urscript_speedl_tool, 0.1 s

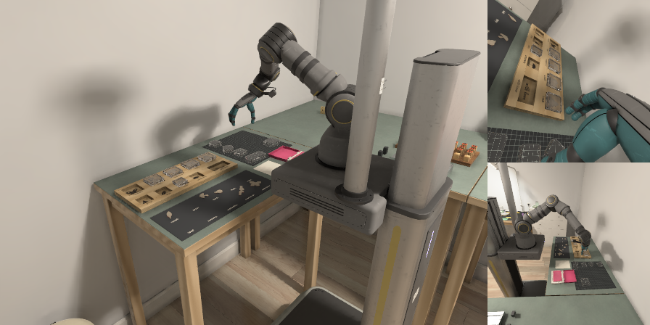R -12 431 1252, -2 100 2, -97 -1 -22, 64, tips 12 1 104, 18 78 106, 3 77 106. Base. Camera 584, -1 44 90, 100 2 0

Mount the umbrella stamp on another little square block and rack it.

speedl(in_tool([-0.155, 0.095, 0.196, 0.02, 0.04, -0.01]), a=5)
rq_move(52)
set_thumb([0.000, 0.000, 0.000])
set_index([0.000, 0.000, 0.000])
set_middle([0.000, 0.000, 0.000])
set_base([0.000, 0.000, 0.00])
